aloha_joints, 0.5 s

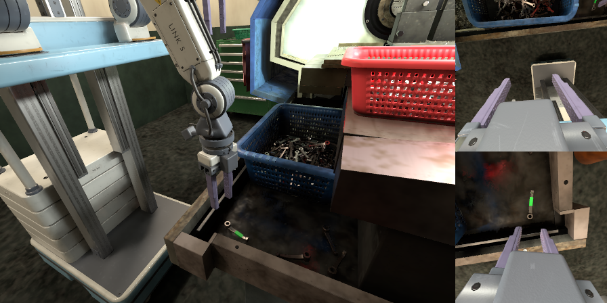R joints -10 70 86 0 23 25, 740 -104 759, -1 0 -100, -26 -96 0, 36. L joints 14 0 130 0 49 -14, 554 254 1102, 0 0 -100, 0 -100 0, 80. Torso joints 780. Camera 943 -434 1113, -41 76 -51, 89 45 -5
[0.246, 0.008, 2.274, 0.000, 0.859, -0.247, 1.00, -0.174, 1.230, 1.510, -0.001, 0.408, 0.441, 0.45, 0.780]

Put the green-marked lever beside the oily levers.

[0.246, 0.009, 2.273, 0.000, 0.859, -0.247, 1.00, -0.177, 1.294, 1.451, -0.003, 0.399, 0.474, 0.45, 0.780]
